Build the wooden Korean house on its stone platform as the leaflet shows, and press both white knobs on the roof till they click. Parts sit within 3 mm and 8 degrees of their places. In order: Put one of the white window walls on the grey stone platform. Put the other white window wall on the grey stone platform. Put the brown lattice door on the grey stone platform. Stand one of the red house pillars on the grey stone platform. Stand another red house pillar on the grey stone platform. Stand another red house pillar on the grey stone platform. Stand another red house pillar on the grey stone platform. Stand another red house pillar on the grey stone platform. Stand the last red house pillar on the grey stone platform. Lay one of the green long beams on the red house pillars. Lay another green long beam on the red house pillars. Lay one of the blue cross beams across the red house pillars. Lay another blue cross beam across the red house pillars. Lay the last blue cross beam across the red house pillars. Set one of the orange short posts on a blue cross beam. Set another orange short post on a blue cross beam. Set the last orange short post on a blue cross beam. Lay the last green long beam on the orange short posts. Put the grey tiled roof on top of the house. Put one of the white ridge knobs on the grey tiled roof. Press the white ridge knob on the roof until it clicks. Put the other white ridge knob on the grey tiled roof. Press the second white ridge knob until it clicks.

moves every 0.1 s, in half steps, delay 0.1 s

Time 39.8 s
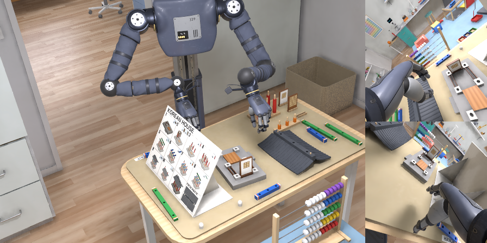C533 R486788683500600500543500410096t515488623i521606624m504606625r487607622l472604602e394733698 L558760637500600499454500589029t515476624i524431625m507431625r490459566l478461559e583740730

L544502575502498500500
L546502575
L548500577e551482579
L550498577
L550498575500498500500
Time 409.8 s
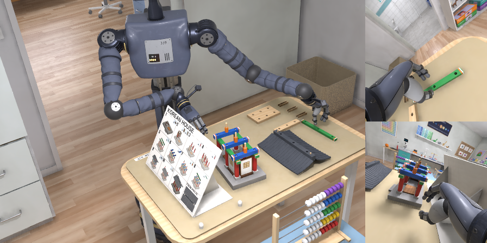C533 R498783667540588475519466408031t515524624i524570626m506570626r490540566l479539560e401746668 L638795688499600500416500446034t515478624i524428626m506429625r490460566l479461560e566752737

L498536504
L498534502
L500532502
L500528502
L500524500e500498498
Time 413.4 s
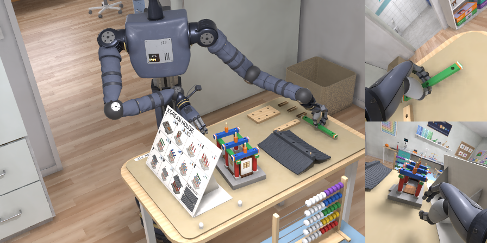C533 R498783667540588475519466408031t515524624i524570626m506570626r490540566l479539560e401746668 L638802688499600500416500446013t514467624i524439625m506438625r490457556l478458551e564752737

L494480498500508500500
L490456495500516500500
L485436493500524500500
L483428491500530500500
L481432489500532500500
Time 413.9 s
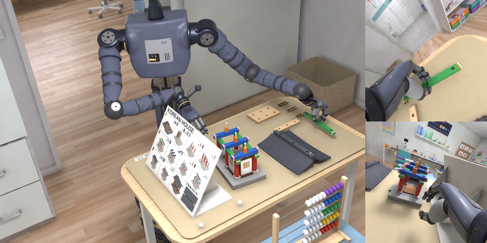C533 R498783667540588475519466408031t515524624i524570626m506570626r490540566l479539560e401746668 L636794687500600500410500456013t514467624i524439625m506438625r489457556l478458551e565751741

L481442489500534500500e510482533
L479454489500534500500e510484533
L475460490500532500500e506488530
L473464488500532502500
L475462488500532502500
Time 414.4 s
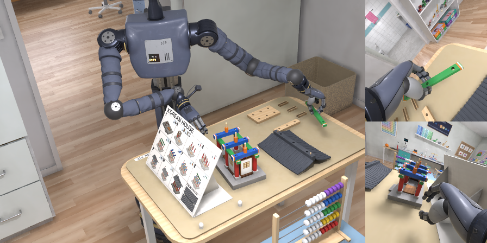C533 R498783667540588475519466408031t515524624i524570626m506570626r490540566l479539560e401746668 L631779684500600500401500485013t514467624i524439625m506438625r489457556l478458551e567748750

L473466486500532500500
L471468486498532500500
L469472486498532500500
L469472486500532500500
L467476486500532502500
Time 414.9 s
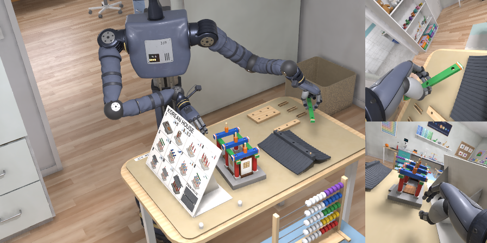C533 R498783667540588475519466408031t515524624i524570626m506570626r490540566l479539560e401746668 L623770681500600500401500515013t514467624i524439625m506438625r489457556l478458551e567746756

L467476486500532502500
L467478486500532500500t502488497m500506498e503488518
L467478486500532500500e503486518
L465480486500532500500
L465478486498534500500
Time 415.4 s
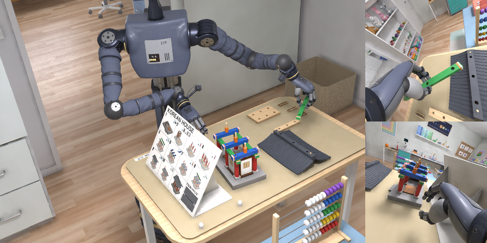C533 R498783667540588475519466408031t515524624i524570626m506570626r490540566l479539560e401746668 L614764677500600501410500544013t514467624i524439625m507438625r489457556l478458551e568743760

L465480486500534500500
L465482486500532502500
L465482484500532502500
L465484484500532500500
L467486482498532500500
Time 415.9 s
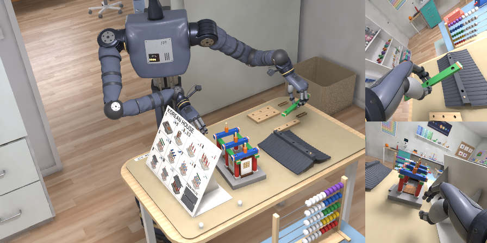C533 R498783667540588475519466408031t515524624i524570626m506570626r490540566l479539560e401746668 L605759673500600501428499570013t514467624i524439625m507438625r489457556l478458551e568741762

L467486482498532500500
L469486484500532502500
L469486484500532502500
L471486484500532500500
L471486484500532500500
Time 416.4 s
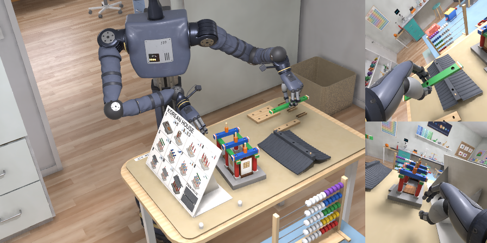C533 R498783667540588475519466408031t515524624i524570626m506570626r490540566l479539560e401746668 L595755668500600500455500589013t514467624i524439625m507438625r489457556l478458551e571738761

L471488484500532500500
L473490484498532500500
L473490484498532502500
L473488484500532502500e519482491
L473488482500534500500
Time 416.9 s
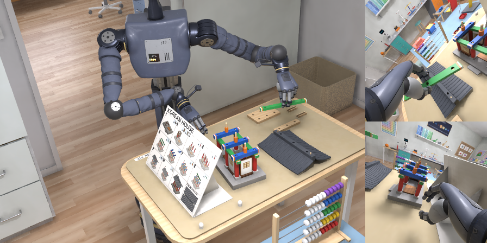C533 R498783667540588475519466408031t515524624i524570626m506570626r490540566l479539560e401746668 L587752663499600500484500599013t514467624i524439625m507438625r489457556l478458551e575734759

L473490482500532500500
L473488480500532500500
L471488480500532500500
L469490480500532500500
L469494482500532502500
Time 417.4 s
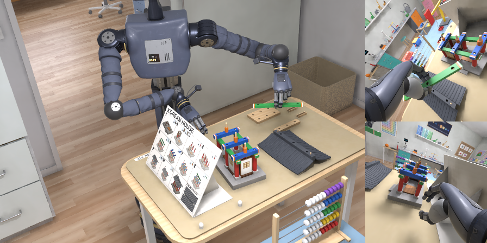C533 R498783667540588475519466408031t515524624i524570626m506570626r490540566l479539560e401746668 L581749659500600500511500599013t514467624i524439625m507438625r489457556l478458551e579731755

L469494480500532502500
L466494478498532500500
L464494476498532500500
L464494476500532500500
L462496476500532500500
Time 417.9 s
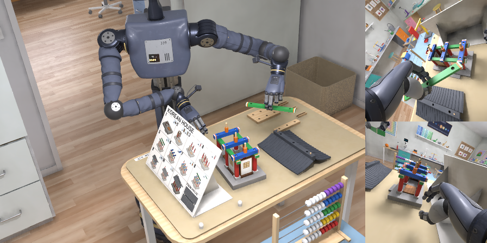C533 R498783667540588475519465408031t515524624i524570626m506570626r490540566l479539560e401746668 L572747653500600500541500591013t514467624i524439625m507438625r489457556l478458551e583726748

L460496475500532502500
L460496473500532502500
L458498471498532500500
L450500467498532500500e523430456
L444498466500532500500e527380448
